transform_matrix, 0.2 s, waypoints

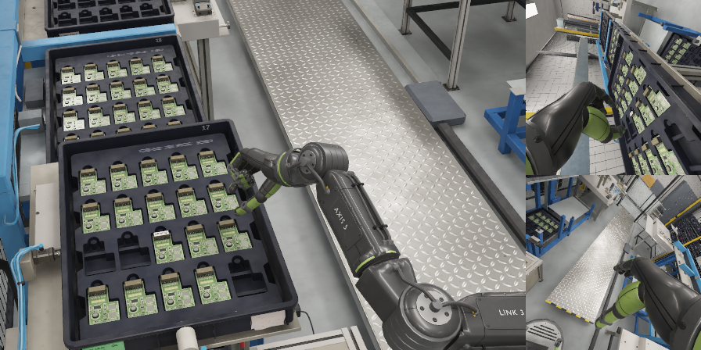R 361 22 268, 0 0 -100, 100 0 0, 96, tips 15 -12 123, 21 106 124, 4 106 125, -13 107 122, -28 104 102. L 437 718 162, 8 67 -74, -99 0 -10, 26, tips 15 -18 125, 15 -75 125, 6 -44 74, -10 -40 66, -21 -39 59. Camera -582 899 1018, 77 -17 -61, -23 -97 -1
right matrix: 0.002 1.000 -0.002 0.361 1.000 -0.002 -0.001 0.022 -0.001 -0.002 -1.000 0.268; gripper: 0.096; thumb: 0.015 -0.012 0.123; index: 0.021 0.106 0.124; middle: 0.004 0.106 0.125; ring: -0.013 0.107 0.122; little: -0.028 0.104 0.102
left matrix: 0.070 -0.995 0.075 0.437 -0.743 -0.002 0.669 0.718 -0.666 -0.103 -0.739 0.162; gripper: 0.026; thumb: 0.015 -0.018 0.125; index: 0.015 -0.075 0.125; middle: 0.006 -0.044 0.074; ring: -0.010 -0.040 0.066; little: -0.021 -0.039 0.059

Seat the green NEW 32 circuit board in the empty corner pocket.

right matrix: 0.001 1.000 -0.001 0.361 1.000 -0.001 0.000 0.022 0.000 -0.001 -1.000 0.268
left matrix: 0.069 -0.995 0.074 0.438 -0.743 -0.001 0.669 0.720 -0.665 -0.102 -0.740 0.161; thumb: 0.015 -0.019 0.125; ring: -0.010 -0.040 0.065
